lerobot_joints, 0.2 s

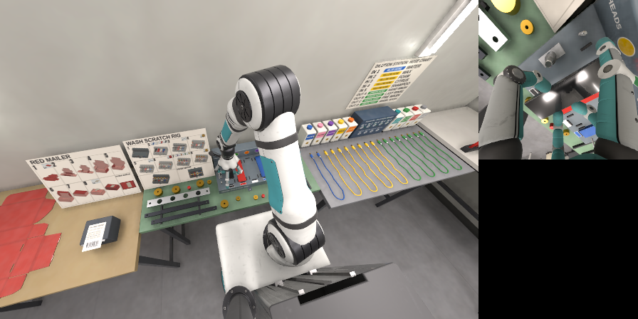R joints -14 29 123 0 28 105, 478 107 100, -1 0 -100, -1 -100 0, 45, tips 0 -31 133, 92 -31 144, 18 25 132, -18 24 132, -89 -29 145. Torso joints 756. Base. Head -14 54. Camera 12 170 872, 56 -15 -81, -25 -97 0
{"j1.pos": -14.2, "j2.pos": 29.3, "j3.pos": 122.7, "j4.pos": -0.1, "j5.pos": 28.2, "j6.pos": 105.0, "grip.pos": 28, "thumb_x.pos": 0.0, "thumb_y.pos": -31.4, "thumb_z.pos": 132.7, "index_x.pos": 91.7, "index_y.pos": -31.1, "index_z.pos": 143.9, "middle_x.pos": 17.7, "middle_y.pos": 24.7, "middle_z.pos": 131.9, "ring_x.pos": -17.7, "ring_y.pos": 23.9, "ring_z.pos": 132.2, "little_x.pos": -89.1, "little_y.pos": -28.9, "little_z.pos": 144.9, "t1.pos": 755.7, "forward.pos": 0.0, "left.pos": 0.0, "turn_left.pos": 0.0, "pan.pos": -14.3, "tilt.pos": 54.4}

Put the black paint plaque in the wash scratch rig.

{"j1.pos": -14.2, "j2.pos": 32.9, "j3.pos": 122.3, "j4.pos": 0.4, "j5.pos": 24.9, "j6.pos": 104.5, "grip.pos": 19, "thumb_x.pos": 0.0, "thumb_y.pos": -22.5, "thumb_z.pos": 127.5, "index_x.pos": 89.5, "index_y.pos": -28.8, "index_z.pos": 145.3, "middle_x.pos": 18.5, "middle_y.pos": 14.8, "middle_z.pos": 127.9, "ring_x.pos": -16.4, "ring_y.pos": 18.3, "ring_z.pos": 130.3, "little_x.pos": -89.2, "little_y.pos": -28.9, "little_z.pos": 144.9, "t1.pos": 755.8, "forward.pos": 0.0, "left.pos": 0.0, "turn_left.pos": 0.0, "pan.pos": -14.3, "tilt.pos": 54.4}
